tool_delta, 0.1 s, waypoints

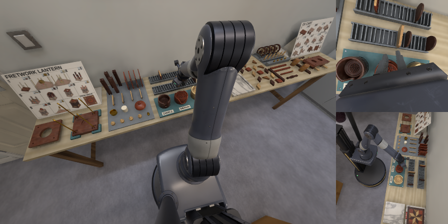R 74 553 602, -10 85 51, 72 -29 63, 24. Base. Head -12 57. Camera 1486, 0 84 54, 100 0 0

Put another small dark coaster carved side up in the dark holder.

R501523508502497516500 B500500500 E498499
